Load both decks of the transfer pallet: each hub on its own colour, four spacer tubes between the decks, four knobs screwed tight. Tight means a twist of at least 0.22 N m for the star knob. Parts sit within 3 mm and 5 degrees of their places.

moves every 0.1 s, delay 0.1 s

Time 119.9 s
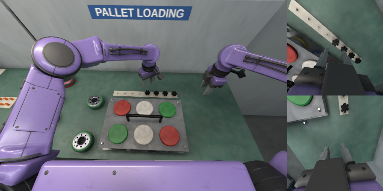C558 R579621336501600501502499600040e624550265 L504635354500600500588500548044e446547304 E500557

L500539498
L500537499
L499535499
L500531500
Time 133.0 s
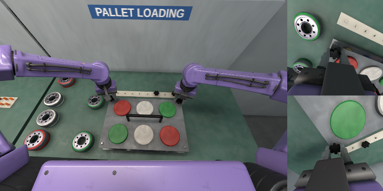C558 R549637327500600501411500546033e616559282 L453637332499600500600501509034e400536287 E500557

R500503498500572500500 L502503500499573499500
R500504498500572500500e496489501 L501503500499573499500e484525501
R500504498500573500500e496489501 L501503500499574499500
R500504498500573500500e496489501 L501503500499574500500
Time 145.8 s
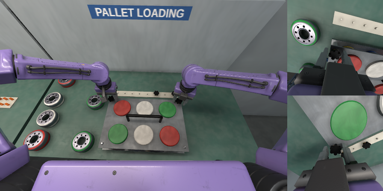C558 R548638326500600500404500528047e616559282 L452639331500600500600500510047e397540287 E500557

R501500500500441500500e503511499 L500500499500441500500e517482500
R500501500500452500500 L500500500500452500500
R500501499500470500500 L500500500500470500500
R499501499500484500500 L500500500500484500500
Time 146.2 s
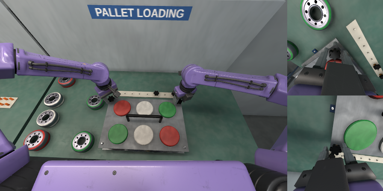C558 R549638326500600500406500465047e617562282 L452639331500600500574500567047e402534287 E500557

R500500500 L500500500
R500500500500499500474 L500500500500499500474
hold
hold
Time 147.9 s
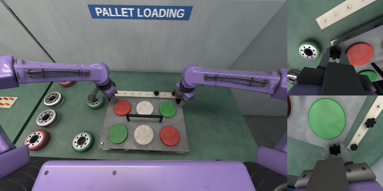C558 R548638327500600500460500592034e615555283 L453639332500600500573500431034e392547287 E500557

R501500500500573500500 L502499500499572500500e492518500
R502500499500573500500 L502499500500572500500
R502500499500573500500e493484501 L503499500500572500500e494517499
R501500499500573500500 L503499500499572500500
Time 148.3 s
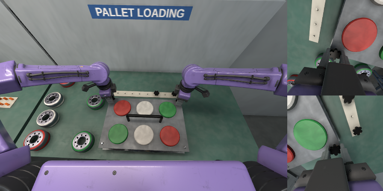C558 R549638328500600500539500592034e613550283 L454639332500600500501500400034e389552287 E500557

R501499499500573500500e491483501 L503499499499572500500e495516500
R501499499500573500500 L502499499500572500500
R501499499500573500500e488481501 L502500499499572500500
R501499499500573500500 L503500499499572500500
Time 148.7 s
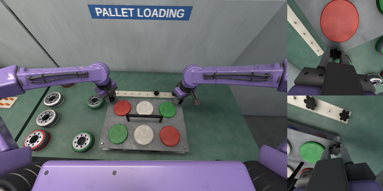C558 R550638328500600500594500534034e610545283 L454639331500600500428500430034e387557286 E500557

R501499498500573500500e485479501 L503500499500572500500e498514499
R501499498500573500500 L503500499500572500500
R500499498500573500500e481478500 L502500499500572500500e497515500
R500499498500573500500 L502500499500572500500
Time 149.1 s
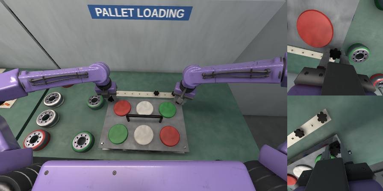C558 R550639328500600500589500455034e605538283 L454639330500600500400500504034e386562286 E500557

R500499498500573500500e476476500 L501500499500572500500
R499500498500573500500 L501500499500572500500
R500500498500569500500e459468499 L501500499500568500500e499512500
R500500499500550500500 L501499500500549500500
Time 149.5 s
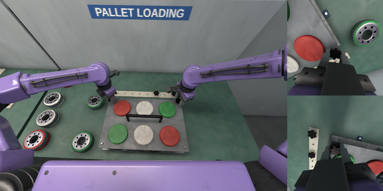C558 R550639327500600500528500404034e597530283 L453639330500600500433500575034e385565286 E500557

R500500499500528500500 L501499500500528500500
hold
hold
hold
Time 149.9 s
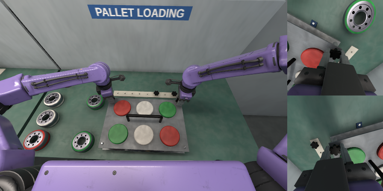C558 R550639326499600500484500401034e589524283 L453639330500600500471500596034e385568286 E500557

hold
R500500499500500500514 L501499500500500500515
R500500499500500500513 L500499500500499500513
L500500500
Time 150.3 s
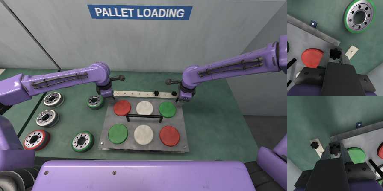C558 R550639326499600500484500401034e589523283 L453639330500600500472500596048e385568286 E500557

hold
hold
R500499500
R500499501500489500500e495497500 L500500499500489500500
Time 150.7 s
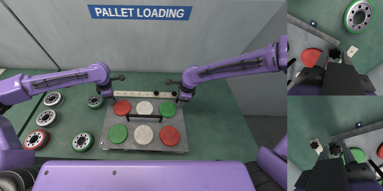C558 R550639326499600500484500401047e589523283 L453639330500600500471500596047e385568286 E500557

R500500501500468500500 L500500500500468500500
R500500500500448500500 L500499500500449500500e502492501
R499500500500437500500 L500499500500437500500
R501500500500433500500 L501499500500433500500
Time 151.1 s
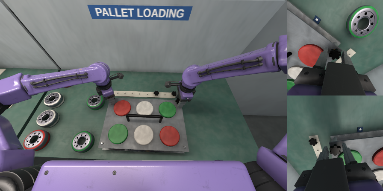C558 R550639327499600500511500401047e590524283 L453639330500600500447500585047e385566286 E500557

R501500500500432500500e527523501 L501499500500432501500e503490502
R500500500500431500500 L500500500500431500500
R499499500500431500500e526525501 L500500500500431500500
R500499500500432500500 L500500500500431500500
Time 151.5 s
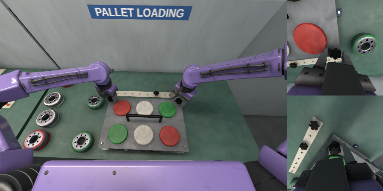C558 R550638327500600499576500435047e598531283 L454638330500600500403500525047e385563286 E500557

R500499500500432500500e521524500 L500500500500431500500e504488502
R501500500500432500500 L500500500500431500500
R500501500500431500500e517523499 L500501500500431500500
R500501500500431500500 L499500500500431500500
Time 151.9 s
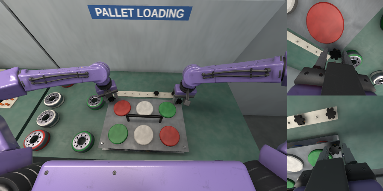C558 R550638328500600499600500507047e605539283 L454639331500600500413500450047e387559286 E500557

R500500500500431500500e513521499 L499500500500431500500e505487501
R500500500500431500500 L499499500500431500500
R500500500500432500500e511519499 L500500499499431500500e506487501
R500500500500432500500 L500500500500431500500
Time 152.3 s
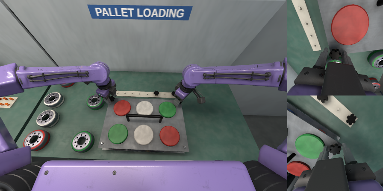C558 R549638328501600500566500575047e610545283 L454639332500600500473500404047e388554287 E500557

R499500500500431500500 L500500500500431500500e508485501
R500500500500431500500 L500499500500431500500
R500500499501431500500e508516499 L500499499500431500500e509483500
R500500499500431500500 L500499500500432500500
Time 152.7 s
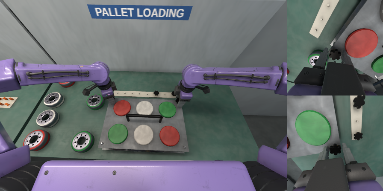C558 R548638328501600500495500600047e612550283 L453639332500600500548500412047e391549287 E500557

R500500499500431500500 L500500500500432500500e511483501
R501500500500431500500 L500500500500431500500
R501500500500432500500e506515498 L500500500500431500500e514481501
R500500500500432500500 L500500500500431500500
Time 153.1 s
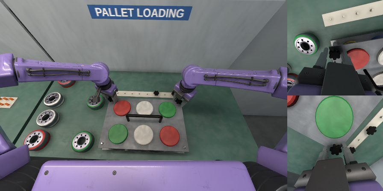C558 R548638327500600500427500568047e614555283 L453639332500600500596500470046e394543287 E500557

R500500500500431500500 L501500500500431500500e517480500
R500500500500436500500 L500499500500437500500
R500500500500446500500 L500499500500446500500
R499499500500461500500 L500499499500461500500
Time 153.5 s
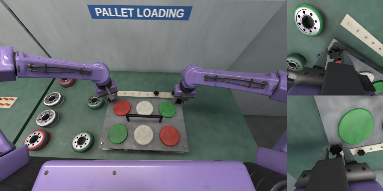C558 R549638326500600500400500499047e616559282 L452639331500600500589500545047e400536287 E500557

R500500500500478500500 L500500499500477500500e506493500
hold
R500500500 L500500500
R500500500500499500474 L500500500500500500474
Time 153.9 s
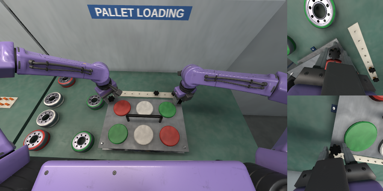C558 R549638326500600500406500465047e616560282 L452639331500600500569500573047e403533287 E500557

hold
hold
hold
R500500500500513500500e500501500 L500500501500512500500
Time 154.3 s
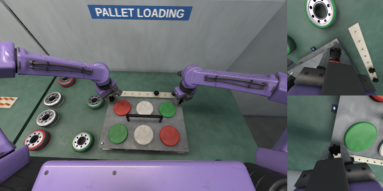C558 R549639326500600500407500464033e616560282 L452639331499600500569501573034e403533287 E500557

R500500500500534500500 L500500501500533500500
R500500500500555500500 L501500501500554499500e482519500
R500500500500567500500 L501499501500566499500
R501500500500571500500e498489500 L501500501500571499500e481524501
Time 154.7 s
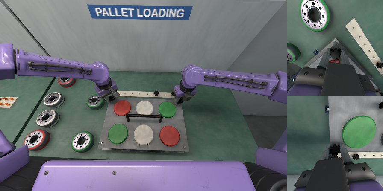C558 R549638326500600500400500493033e616559283 L452638331499600500586501551034e400535287 E500557

R501500500500572500500 L501500501500572499500
R501500500501573500500 L501500501500572499500e483524500
R501500500501573500500 L501500501500573499500
R501500500501573500500e495487500 L501500501500573499500e486523500
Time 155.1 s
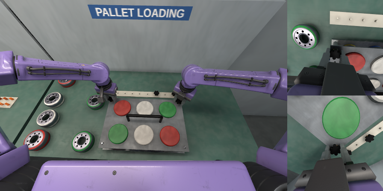C558 R548639327500600500425500566033e615555283 L453639332500600500597500475034e395542287 E500557

R501500500501573500500 L501500500499573500500
R501500500501573500500 L502500500499572500500e489522500
R501500500501573500500 L502500500499572500500
R501500499501573500500e492484500 L502500500499573499500
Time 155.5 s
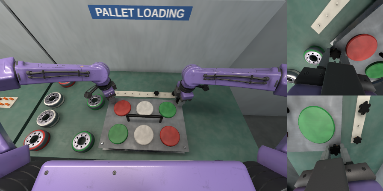C558 R548639328501600500498500600033e613550283 L453639332500600500549500413034e391549287 E500557

R501500499501573500500 L503500500499573499500
R501500499501573500500e490483501 L503500499499573499500e494517499
R501500499500572500500 L503500499499573499500
R501500499500572500500e487480501 L503499499499573499500e494517500
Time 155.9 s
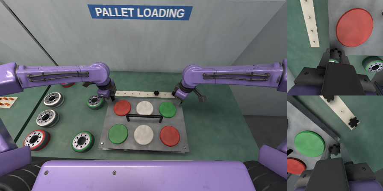C558 R549638328500600500571500570033e610545283 L454639331499600500471500404034e389554286 E500557

R501500498500573500500 L502499499499573500500
R501500498500573500500e483478501 L502499499499572500500
R501500498500573500500 L502500499499572500500
R501500498500573499500e478477500 L502500499499572500500e497515500
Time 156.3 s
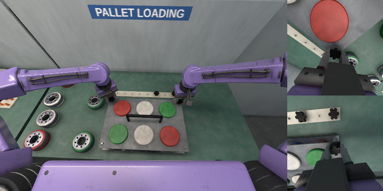C558 R550639328500600500600500496033e605538283 L454639331500600500411500454034e387559286 E500557

R501500498500573499500 L501500499499573500500
R500500498500573500500e473476500 L501499499499573500500
R500500498500573500500 L500499499499573500500
R500501498500573500500e468476500 L500500499499572501500e498513500
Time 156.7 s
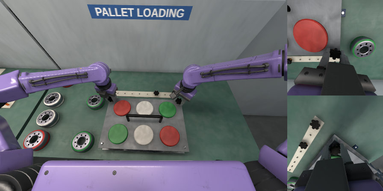C558 R550638327500600500566500425033e598530283 L454639330500600500405500532034e385563286 E500557

R500501498500573500500e456472499 L500500500500572501500
R500501498500561500500e455474498 L500500500500560500500
R500500499500539500500 L500500500500539500500
hold
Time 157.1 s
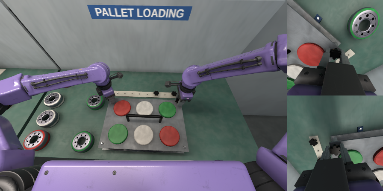C558 R550639326499600500492500400033e585522283 L453639330500600500456500590034e384568286 E500557

hold
hold
hold
R500500499500500499514 L499500500500500500514
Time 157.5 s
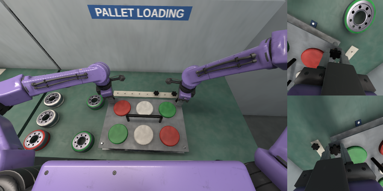C558 R550639326499600500476500403033e581520283 L453639330500600500471500596034e384568286 E500557

L499500500500500500513
hold
R500500500500500500500
R500500500500497500500 L500500500500496500500
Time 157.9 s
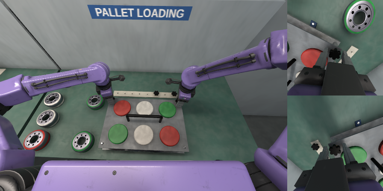C558 R550639326500600500476500403047e581519283 L453639330500600500471500596047e384568285 E500557

R500500500500483500500 L501499500500479501500
R500500500500467500500 L501499500500458501500
R500500500500454500500e525513501 L500499500500442500500e502491501
R500500500500448500500 L500500500500434500500
